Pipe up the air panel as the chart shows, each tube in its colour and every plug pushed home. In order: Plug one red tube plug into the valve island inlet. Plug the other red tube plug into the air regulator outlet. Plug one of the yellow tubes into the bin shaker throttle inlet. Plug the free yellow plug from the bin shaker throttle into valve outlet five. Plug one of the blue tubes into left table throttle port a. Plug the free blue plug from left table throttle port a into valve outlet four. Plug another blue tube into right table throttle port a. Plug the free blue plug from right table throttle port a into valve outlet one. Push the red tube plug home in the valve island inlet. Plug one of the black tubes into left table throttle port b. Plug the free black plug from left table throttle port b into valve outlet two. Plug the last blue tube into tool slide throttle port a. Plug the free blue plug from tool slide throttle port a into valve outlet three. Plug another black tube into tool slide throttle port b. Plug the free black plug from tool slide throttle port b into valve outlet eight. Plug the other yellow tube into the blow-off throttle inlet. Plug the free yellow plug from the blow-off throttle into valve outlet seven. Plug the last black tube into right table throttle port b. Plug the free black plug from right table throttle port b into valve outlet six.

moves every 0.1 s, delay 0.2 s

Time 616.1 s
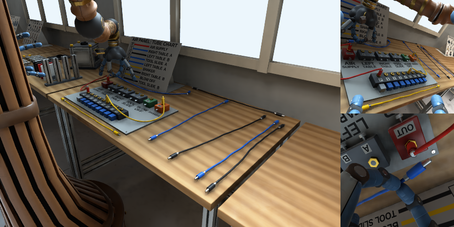C527 R423607596500600499542501591000t500493665i621500674m501510665r379500674e426523494 L337564544598498518504405468196t500610679i610500679m500391679r391500679e287495455

R496502495
R496500490
R497499489
R497499489
R496499490
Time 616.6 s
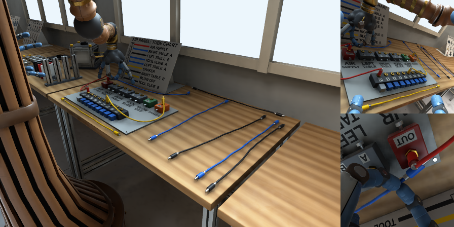C527 R421610595500600499542501591000t500493665i621500674m501510665r379500674e425524493 L337564544598498518504405468196t500610679i610500679m500391679r391500679e287495455

R496499490
R497499492
R498499495
hold
hold
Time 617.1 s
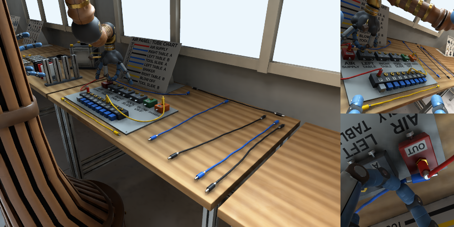C527 R419610590500600500542500591000t500493665i621500674m501510665r379500674e425526488 L337564544598498518504405468196t500610679i610500679m500391679r391500679e287495455

hold
hold
R499499498
R498499498
R497500497
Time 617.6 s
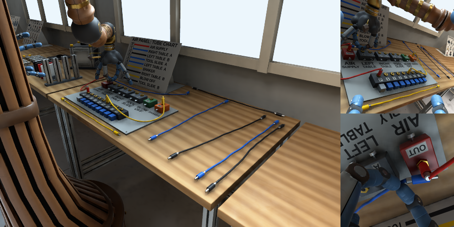C527 R418610590500600499542501591000t500493665i621500674m501510665r379500674e425527487 L337564544598498518504405468196t500610679i610500679m500391679r391500679e287495455

R496500497
R496500496
R496499496
R497500496
R497500496
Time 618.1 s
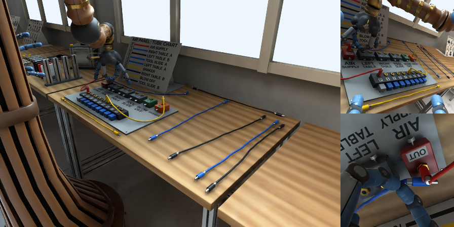C527 R417610589500600500542501591000t500493665i621500674m501510665r379500674e424527486 L337564544598498518504405468196t500610679i610500679m500391679r391500679e287495455

R498499496
R498499497
hold
hold
hold
